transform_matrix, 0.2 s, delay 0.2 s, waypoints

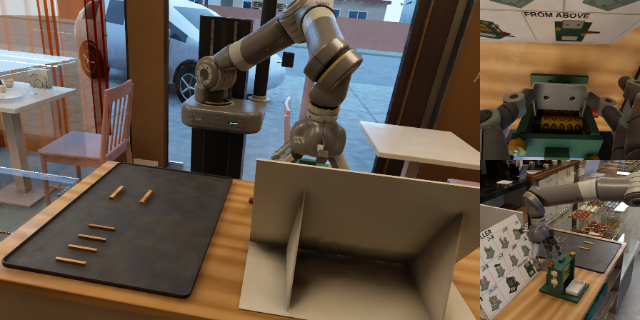R 596 327 117, -14 -1 -99, -1 -100 1, 77, tips 0 -51 176, 30 94 176, 0 49 178, -30 94 176. Base. Camera 1291 245 464, -91 -10 -39, -14 99 9
matrix: 0.990 -0.008 -0.138 0.596 -0.009 -1.000 -0.007 0.327 -0.138 0.008 -0.990 0.117; gripper: 0.077; thumb: 0.000 -0.051 0.176; index: 0.030 0.094 0.176; middle: 0.000 0.049 0.178; ring: -0.030 0.094 0.176
base: 0.000 0.000 0.000

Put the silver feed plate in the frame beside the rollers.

matrix: 0.990 0.003 -0.140 0.588 0.002 -1.000 -0.003 0.327 -0.140 0.002 -0.990 0.114; gripper: 0.062; thumb: 0.000 -0.019 0.169; middle: 0.000 -0.001 0.162; ring: -0.030 0.095 0.176
